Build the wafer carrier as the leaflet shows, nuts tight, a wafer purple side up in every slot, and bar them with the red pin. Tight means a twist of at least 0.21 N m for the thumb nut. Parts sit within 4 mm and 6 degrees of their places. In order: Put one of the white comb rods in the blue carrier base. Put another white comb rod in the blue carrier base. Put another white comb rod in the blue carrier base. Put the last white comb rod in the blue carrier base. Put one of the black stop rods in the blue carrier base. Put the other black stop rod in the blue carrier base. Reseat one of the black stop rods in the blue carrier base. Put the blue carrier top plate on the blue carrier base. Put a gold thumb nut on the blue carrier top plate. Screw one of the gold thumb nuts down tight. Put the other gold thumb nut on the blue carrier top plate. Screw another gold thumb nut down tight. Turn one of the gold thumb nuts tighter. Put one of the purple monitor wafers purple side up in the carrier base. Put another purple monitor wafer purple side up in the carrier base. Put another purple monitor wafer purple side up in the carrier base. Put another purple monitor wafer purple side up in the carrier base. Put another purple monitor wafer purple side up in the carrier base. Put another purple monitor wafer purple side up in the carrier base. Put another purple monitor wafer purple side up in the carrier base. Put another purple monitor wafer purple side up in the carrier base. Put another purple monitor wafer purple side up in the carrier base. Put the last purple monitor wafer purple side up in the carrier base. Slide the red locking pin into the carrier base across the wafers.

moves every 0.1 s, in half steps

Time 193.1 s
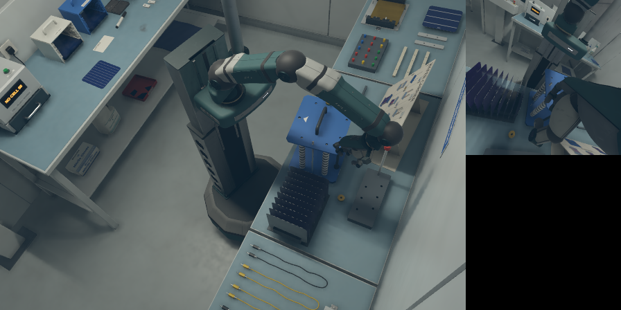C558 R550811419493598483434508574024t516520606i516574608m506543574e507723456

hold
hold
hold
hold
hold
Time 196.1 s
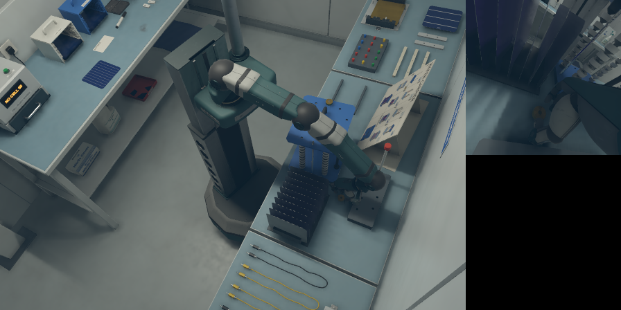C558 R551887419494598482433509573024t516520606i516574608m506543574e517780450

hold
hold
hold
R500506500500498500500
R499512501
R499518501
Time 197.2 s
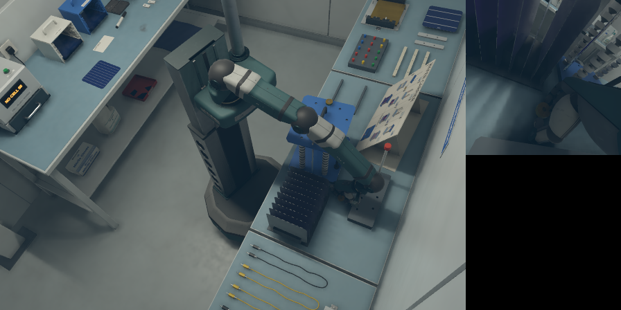C558 R551892420495598482432510573023t517520606i516574607m506543574e516787450

hold
Rt500504500i500495500
R500502500500500500500
Rt501504500
Rt501503500i501496501
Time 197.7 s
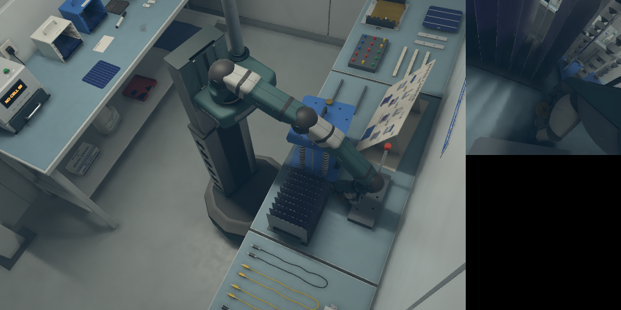C558 R551893420495598483432509573018t517524606i517569607m506543574e516787450

Ri500496501
Rt500502500i500496500
Rt500503500i500495500
Rt499499500i500498500
Rt500500499i500498499m500500499
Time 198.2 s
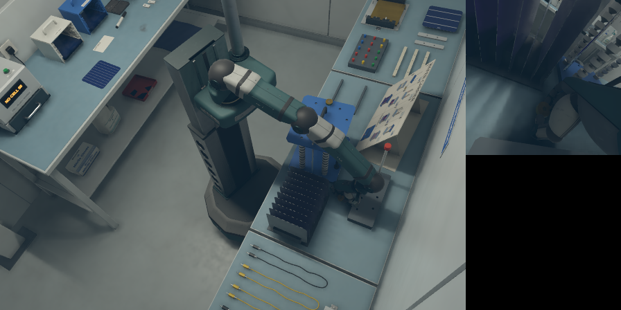C558 R551893420495598483432509573013t517526607i517566608m506543574e516787450

Rt500503498i500497498m500500497
Rt501505498i501495498
Rm500500497
Rt501505499i501494499m500500497
Rt500505499m500500497
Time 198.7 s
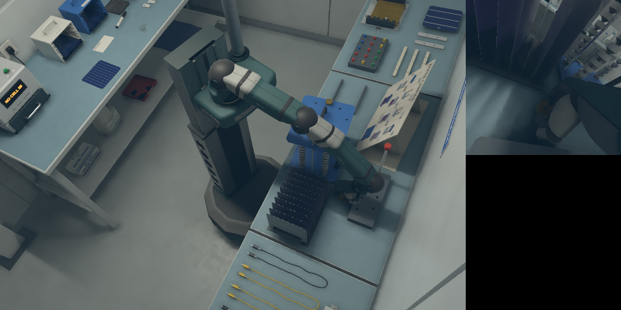C558 R551893420495598483432509573012t518528606i518565607m506543570e516787450

Ri501494498m500500497
Rm500500497
hold
R500496500m500500497
R500490500
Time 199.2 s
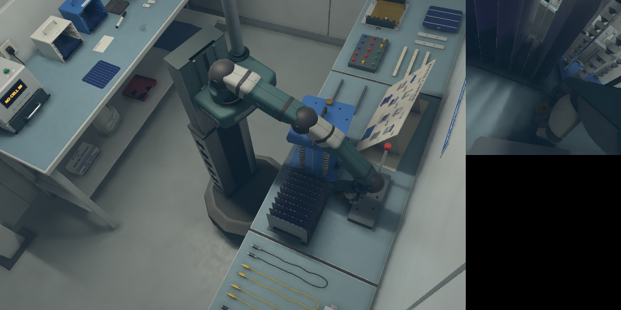C558 R551892420495598483432509573011t518528606i518565608m506543566e516787450

R500478500
R500464500m500501498
R501460499t500502499i501496499
R500468500t499501499i500497499m500501500
R499482499m500500502
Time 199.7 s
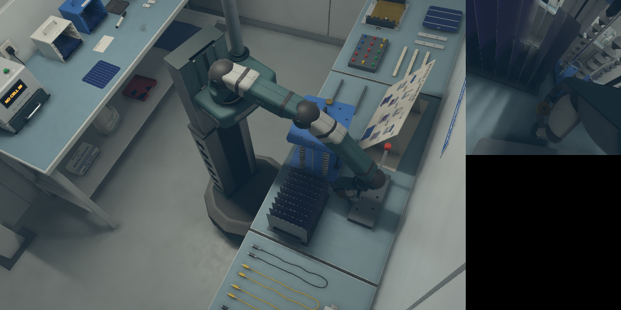C558 R551885420495598482432510573012t518528606i518565608m506544563e517777450

R500492500t500501499
Rm500500502
hold
hold
R497488500
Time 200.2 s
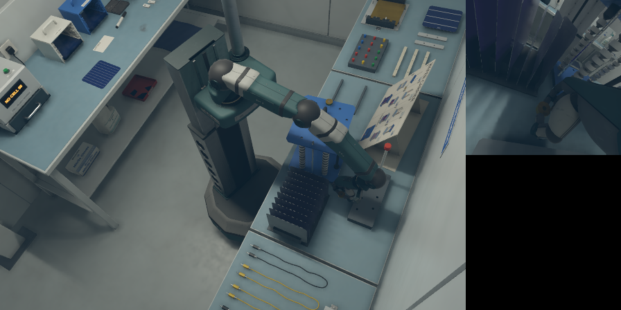C558 R551884420495598483432509573012t518528606i517565608m506545566e517776450

R497476500499502501500
R499470501492510501500
R499470504484518500500
R499470507480526498500
R498468506479530500500
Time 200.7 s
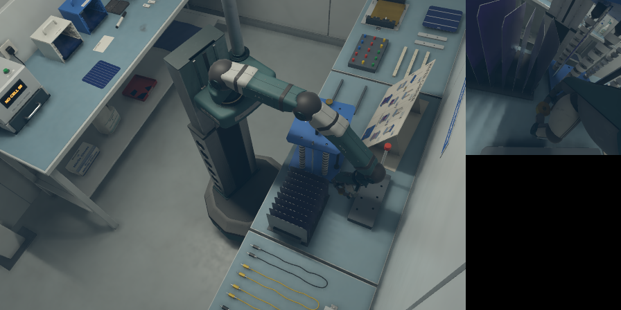C558 R550877420493596474441517579012t518528606i517565608m506545566e518765450

R499468504479532500500
R499468504479532497500i501496498m500499501
R498470506479532497500i501495498
R498470506480534496500i501496498
R499472504481534497500
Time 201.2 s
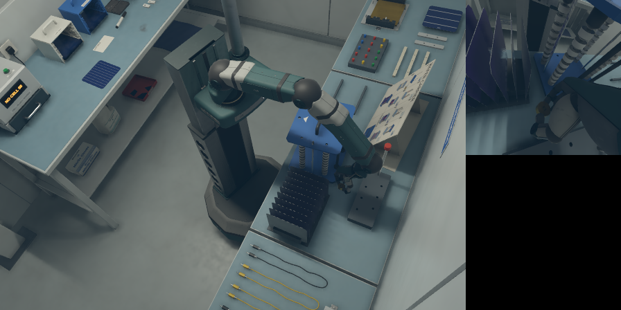C558 R550869421485590459467534588012t518528606i518565608m506544567e517751452

R499472504483534495500i501495498m500501499
R499472504483534495500t500502499m500501498
R499470504484534494500
R500470503484534494500
R499472501485536492500t500503499i501494498m500500499
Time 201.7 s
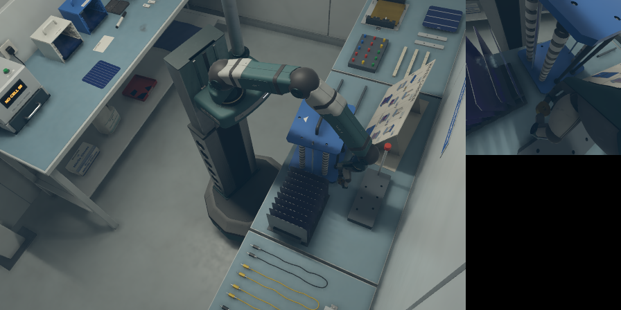C558 R550862423475584452496549587012t518528606i518565608m506545565e515740454

R497472503487536494500i501494497m500500498
R497472503487536494500t500504498i501493497
R500470503488536492500
R500472503488536492500
R499472501490536491500
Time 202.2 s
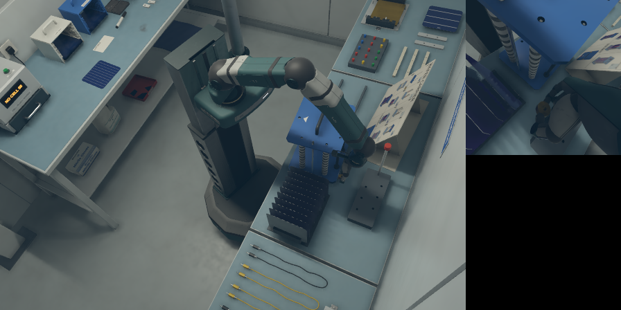C558 R549854424464580452526558577012t518528606i518565608m506545563e512731456

R499472501490536491500
R499470501491536489500
R497472503492536491500
R497472503492536491500
R499472501494536489500
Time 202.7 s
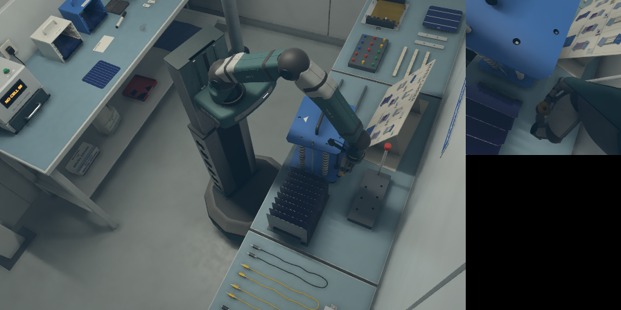C558 R548847424456579458554561558012t518528606i518565608m506545563e508723458

R499470501494538489500
R499470501494538489500
R497472503495536488500
R497472503495536488500
R499470501495536488500
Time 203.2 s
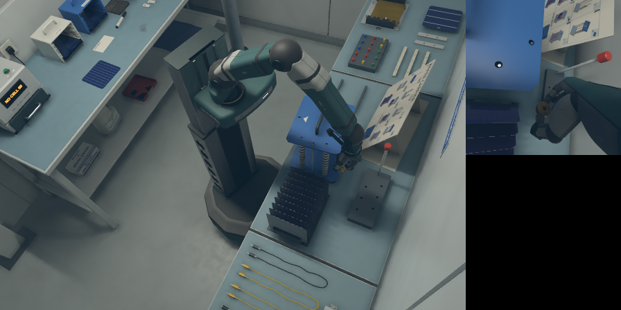C558 R548840425452582469576556533012t518528606i518565608m506545563e503715461

R499470501498536487500
R496472502498536487500
R496472502498536487500t500503499i501494498
R497470500499536486500t499501500i500496499
R496470502499538486500t499500500m500500501
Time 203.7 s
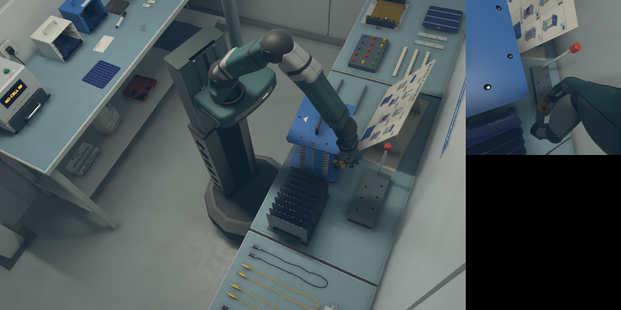C558 R547832426454587483588547505012t518528607i518565608m506545563e497707463

R495472503500536484500m500500502
R496472502500536484500i501496498m500500503
R494470500500536484500
R494470500500536484500
R493470502502534483500
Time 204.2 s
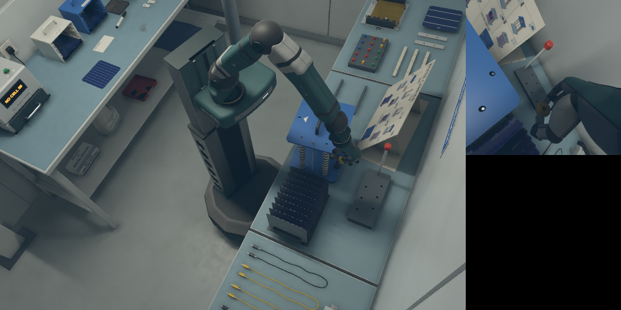C558 R546825427464593497590535475013t517527607i518565608m506545566e490701467

R495474503503532484500
R497482500501520490500
R499494499501508496500
hold
hold
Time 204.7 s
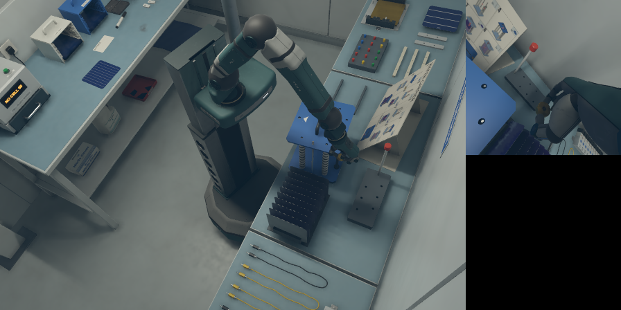C558 R546822428471596503588528461013t517527607i518565608m506545566e486698468

R497488500501514493500
R495476503502528486500
R492468503505534483500
R492470503505534483500
R493470502504534480500
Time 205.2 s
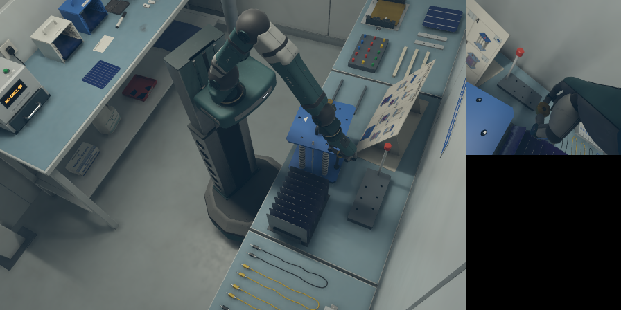C558 R545816429484598510580519443013t517527607i518565608m506545566e481694471

R493470502504532480500
R492470503506530481500
R492470503507528483500
R493476505505522486500
R495482503504514490500
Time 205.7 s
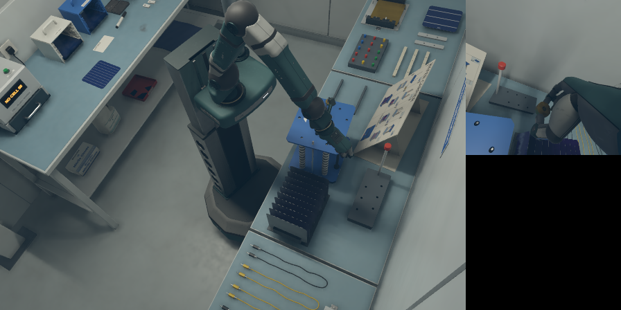C558 R544809430503599517565510425013t517527607i518565608m506545566e473689476

R497490500
hold
R500500500500500500500
hold
Rt500502499i500497499m500499501 B499500500
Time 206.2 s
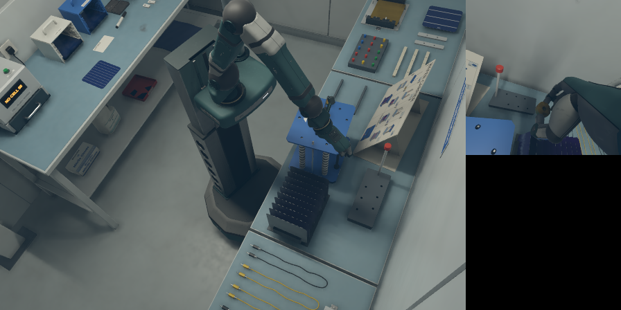C558 R544808430506598517563510423013t517527607i518565608m506545566e472689477

B491500501
B476500501
B460500505
B449499510
B446499510
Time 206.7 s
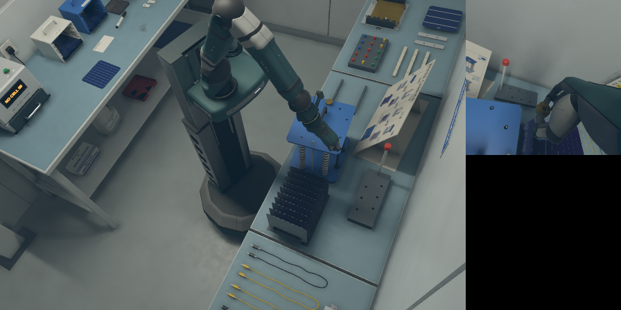C558 R533808440506598517563510423012t517527607i517565608m506544567e462689487

B451499508
B463499507
B479499506
hold
hold
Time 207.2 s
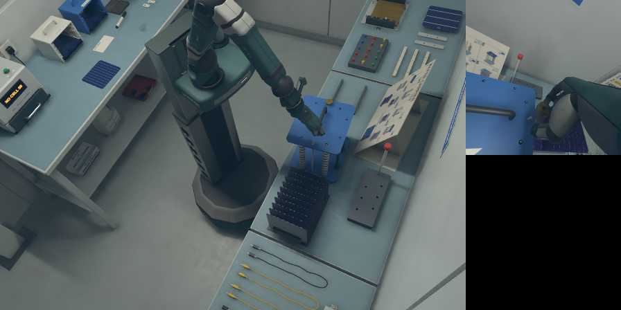C558 R524808454506598517564509424012t517527607i517565608m506544567e452689500

hold
hold
hold
hold
R501500499
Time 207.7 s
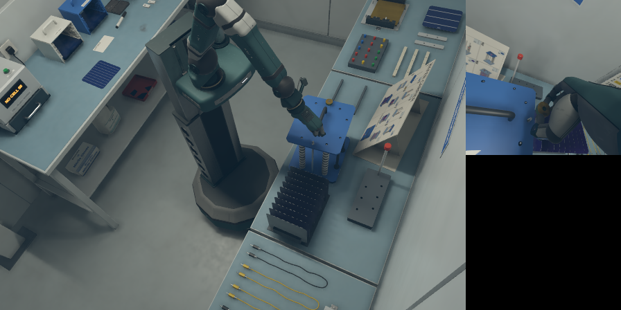C558 R524808453506598517564510424012t517527607i517565608m506544567e452689499

hold
hold
hold
R500494497 B500500500
R500492494501502501500
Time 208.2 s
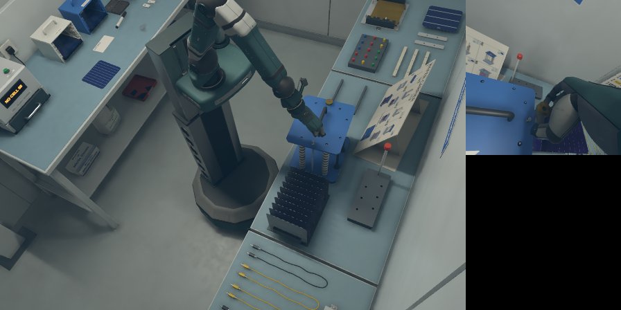C558 R524807453506598517564510424012t517527607i517565608m506544567e452689499

R500502494
R500520494501502501500
R500544497
R500558500
R500562503499500499500
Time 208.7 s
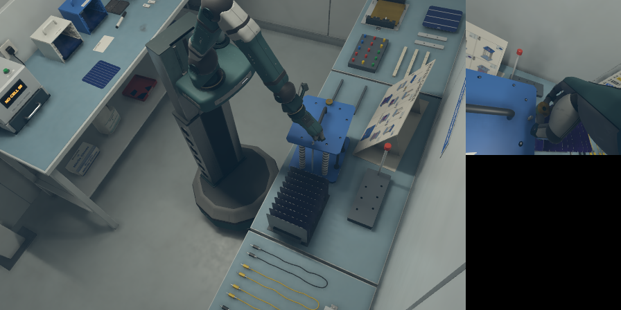C558 R524815452505598518563511423012t517527607i517565608m506544567e456691496

R500556500497500497500
R500544500t501502499
R499532501
R499516501
hold
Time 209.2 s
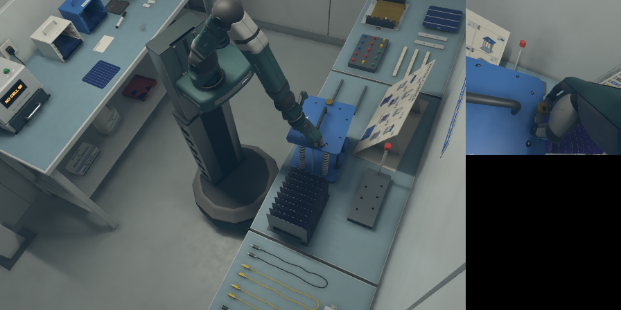C558 R524825452506598517563510423012t518527607i517565608m506544567e463696491

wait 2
R499500499
R499502499
R499506499
R500510500
R501510499
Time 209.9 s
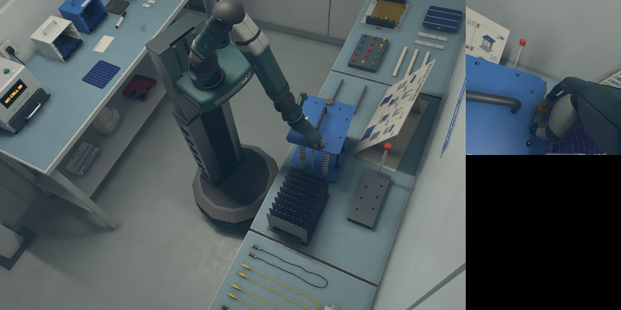C558 R524826452506598517563510423012t518527607i517565608m506544567e463697490

R500510500
R500510500
R500512500
R500510500
R500508500
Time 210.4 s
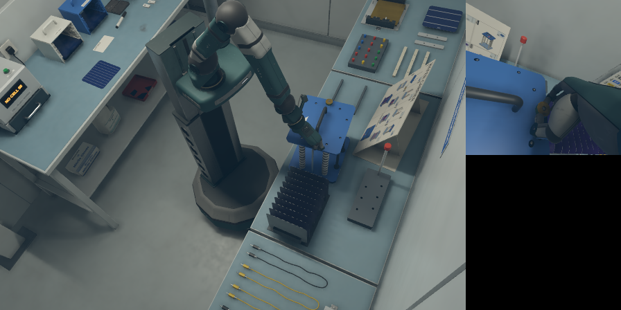C558 R524829452506598517563509423012t518527607i517565608m506544567e465698489

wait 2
Rt499501499
Rt500501500i500499500
Rt500499500i500501500
Rt500496501i500503500
Rt500496501i500504500
R500502500t499497500
Rt499500499m500500502
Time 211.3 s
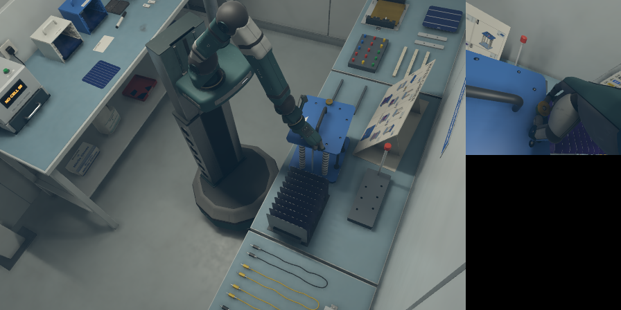C558 R524830452506598517563510423018t518523608i517569608m506544567e465699489

Rm500500505
R500500500500498500500m500500505
R500500500493490502500m500500504
R501500501487482502500m500500503
R501500501485478502500
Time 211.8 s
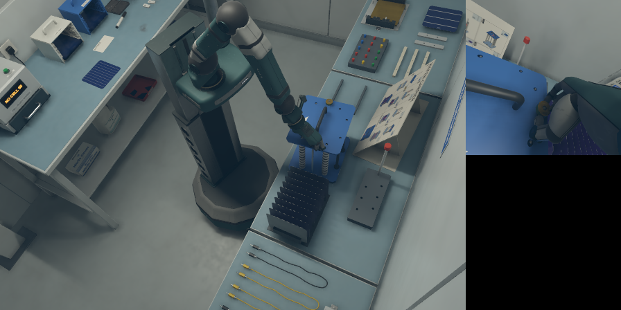C558 R524830452504599513568507427018t517524607i517569608m506543573e466699489

R501500501483476504500
R501500501483476504500
R499500501483478504500
R483500498
R468498493496500502500
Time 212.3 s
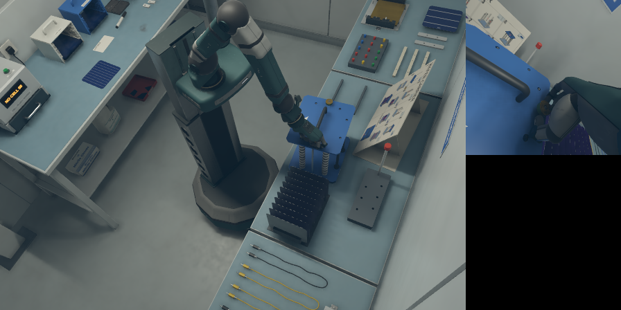C558 R523830451500600500580500440018t517524607i517570608m506543574e466698489

R478498480500506500500
R498500472500506500500i500498499
R521500476
R529500488500498500500
R520500507500496500500
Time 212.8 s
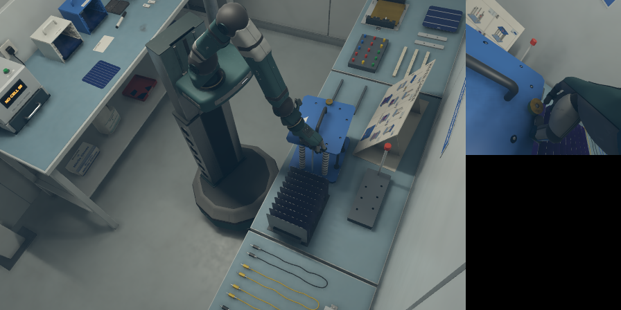C558 R523830447500600500578500438018t517524607i517569607m506543574e466699487

R507500522500496500500
R509500526500494500500
R516500525500494500500
R524500518500494500500
R526500513500494500500t502502499
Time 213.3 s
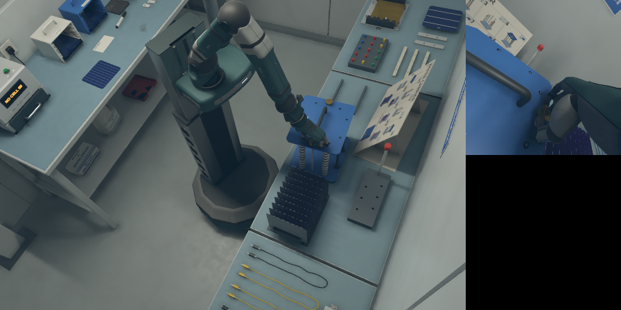C558 R526830452500600500581500442019t516522607i517569607m506543574e467699489

R514500518500494500500
R496498523t501503499
R476498521t500502499
R467500511500502500500t499500500
R477500493500504500500
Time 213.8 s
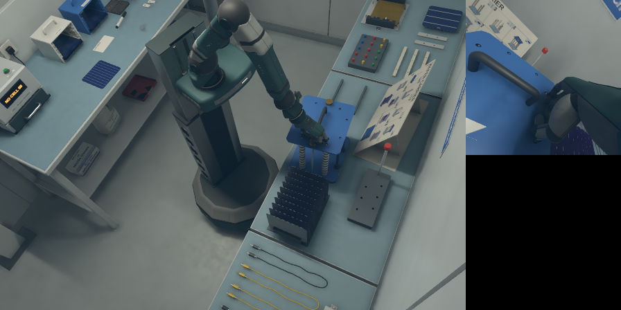C558 R524830456500600500583500444016t518525606i517569607m506543574e466698491

R492500479500506500500
R491500474500506500500
R484500475500508500500i499500500
R478500483
R477500487500506500500i500498500
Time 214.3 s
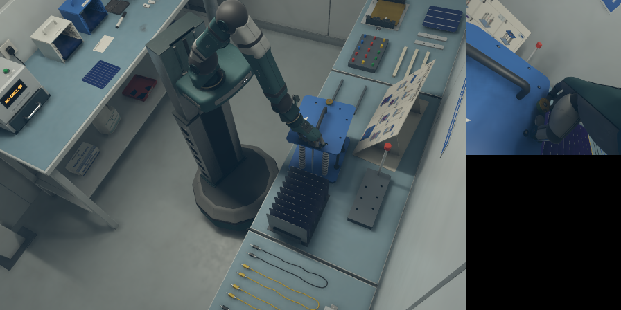C558 R521830451500600500580500440018t517524606i517572608m506543574e465698489

R488500481500506500500
R502500470500506500500i500496499
R520500475500502500500
R529500488500498500500i500500499
R520500507500496500500i500501500
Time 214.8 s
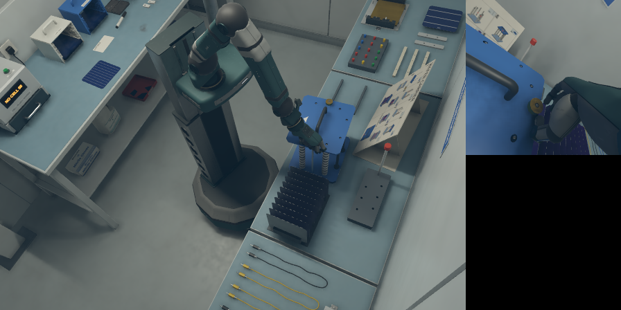C558 R523830447500600500578500438017t517524606i517569607m506543574e466699487

R507500522500494500500
R509498526499494499500
R516500525500494500500t503500500
R524500518500494500500
R526500513500494500500t503501500
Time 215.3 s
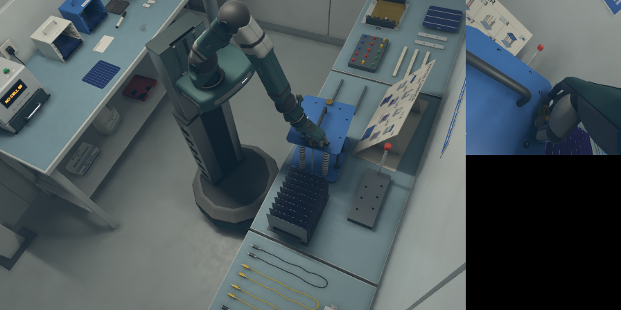C558 R526830452500600500581500442019t517523607i517570607m506543574e467699489

R512500516500494500500
R496500523
R477498520
R468498509500504500500t499500500
R479500484500506500500
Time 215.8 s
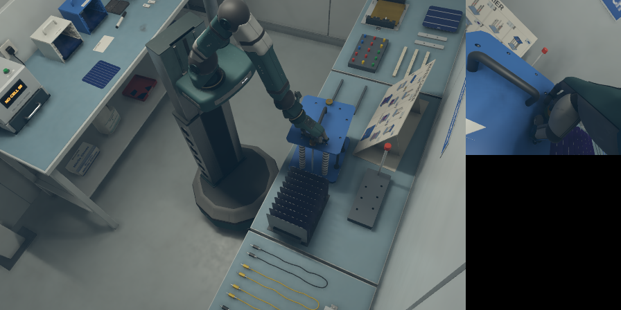C558 R524829456500600500583500444017t518524607i517570607m506543574e466698491

R497502468500508500500
R502502470
hold
hold
hold
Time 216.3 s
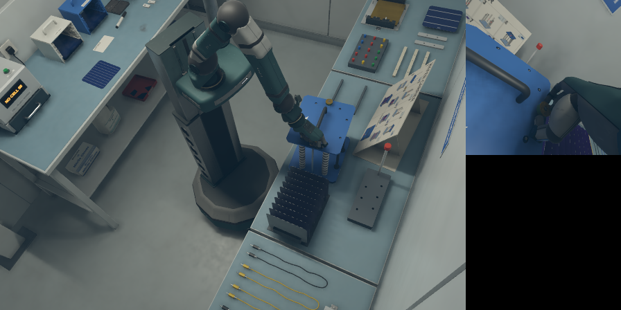C558 R524830452500600500581500441018t517524607i517570608m506543574e466699489

R481500497500502500500
R465500491500506500500
R478500480500506500500
R501500472500506500500
R521500476500502500500i500499500
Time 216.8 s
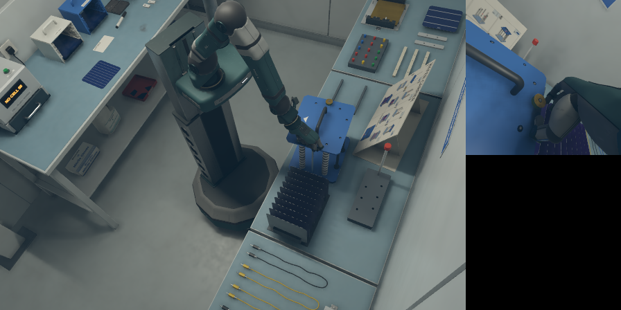C558 R520830448500600500578500438018t517524607i517570608m506543574e465698488

R529500488500498500500
R519500506500494500500
R506500521500494500500
R509500526499494499500
R516500525500494500500
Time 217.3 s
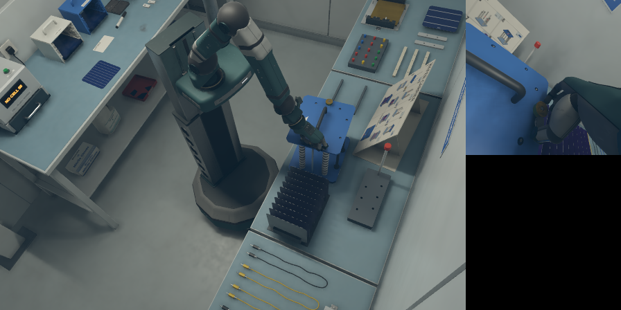C558 R524830450500600500580500441019t516523607i517570608m506543574e466699489

R524498518500494500500t502502499
R526498513500494500500
R514500518
R496500523500496500500
R477500520500500500500
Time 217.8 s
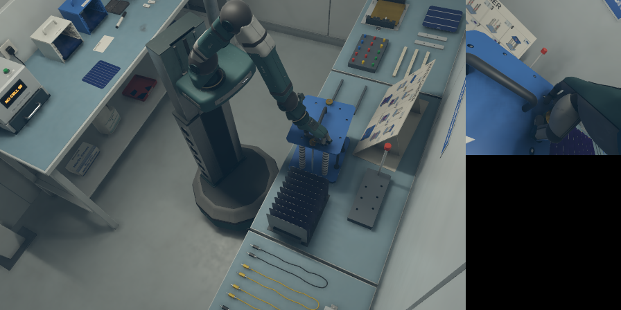C558 R528830455500600500583500444017t518524606i517570608m506543574e468699491

R468498509t499500500
R477500493500504500500
R490500481500506500500
R493502475500506500500
R484500475500506500500
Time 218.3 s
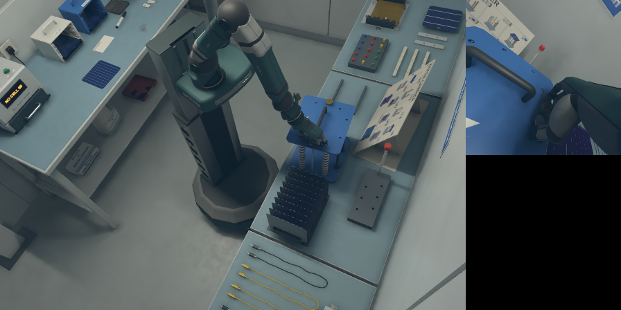C558 R523830453500600500581500442018t517524606i517571608m506543574e466698490

R476500482500506500500
R477500487500506500500i500498499
R488500481500506500500i500497499
R504500471500506500500i500496499
R520500475500502500500
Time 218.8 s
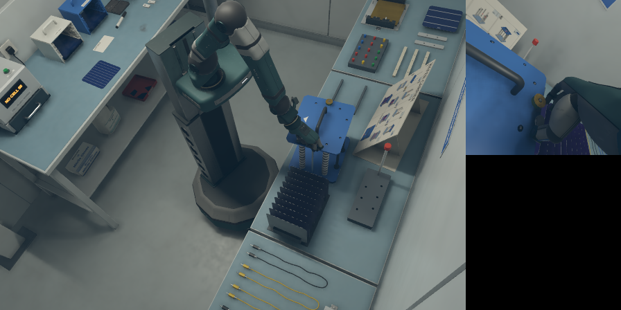C558 R520830448500600500578500438017t517524606i517569607m506543574e465698488

R529500488500498500500i500500501
R520500507500496500500i500501500
R508498521500496500500
R509498526500494500500t502500500
R514500526500492500500t503500500
